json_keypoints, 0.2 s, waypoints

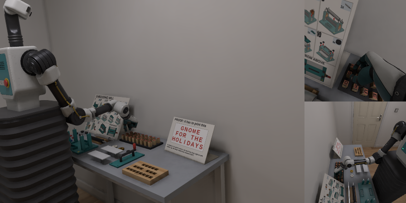R 578 -115 73, 3 38 -92, 100 -9 0, 9, tips 15 29 124, 15 64 125, 6 43 75, -10 40 66, -21 39 59. Base. Camera -631 -1367 595, 75 63 -20, 63 -77 -8
{"arm": {"points": [573.7, -161.0, 184.0, 563.2, -113.7, 73.3, 592.5, -116.5, 73.2], "thumb": [14.8, 29.3, 124.1], "index": [15.3, 64.0, 125.3], "middle": [5.9, 43.4, 74.7], "ring": [-9.8, 40.0, 65.8], "little": [-21.3, 39.0, 59.4]}, "base": [0.0, 0.0, 0.000]}

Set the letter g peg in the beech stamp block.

{"arm": {"points": [572.8, -154.3, 173.2, 562.5, -104.2, 63.6, 591.9, -107.0, 63.5], "index": [14.7, 64.5, 125.5], "middle": [5.9, 43.2, 74.6], "little": [-21.1, 39.1, 59.5]}, "base": [0.0, -0.1, 0.000]}
